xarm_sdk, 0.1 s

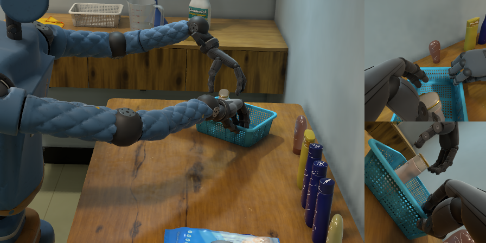R 733 169 67, 44 28 -85, 33 83 44, 1, tips 17 37 123, 24 54 125, 6 53 124, -13 50 121. L 698 285 143, -6 -40 -92, -99 13 0, 66, tips 17 -5 124, 27 -88 125, 6 -88 125, -16 -88 121. Camera 541 -1513 843, 1 91 -41, 100 0 3
right.set_servo_cartesian([733.4, 169.4, 67.1, 152.7, 16.0, 150.2])
right.set_gripper_position(5)
right.move_thumb(17.2, 36.6, 123.1)
right.move_index(24.1, 54.0, 125.2)
right.move_middle(5.6, 53.4, 123.7)
right.move_ring(-12.8, 50.0, 121.4)
left.set_servo_cartesian([698.1, 284.7, 142.7, 179.9, -23.6, -97.6])
left.set_gripper_position(585)
left.move_thumb(16.7, -5.2, 123.9)
left.move_index(27.3, -87.8, 125.0)
left.move_middle(5.6, -87.8, 125.0)
left.move_ring(-16.3, -88.4, 121.4)

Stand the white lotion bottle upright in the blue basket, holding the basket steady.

right.set_servo_cartesian([733.2, 169.3, 67.1, 152.9, 16.0, 150.2])
right.set_gripper_position(0)
right.move_thumb(17.7, 53.6, 117.2)
right.move_index(23.1, 42.0, 120.6)
right.move_middle(5.6, 52.1, 123.3)
right.move_ring(-12.9, 44.9, 119.0)
left.set_servo_cartesian([677.4, 289.3, 183.9, 179.8, -23.6, -97.6])
left.set_gripper_position(589)
left.move_thumb(16.8, -5.3, 123.9)
left.move_index(27.8, -88.0, 125.0)
left.move_middle(5.6, -87.5, 124.9)
left.move_ring(-16.1, -88.6, 121.4)
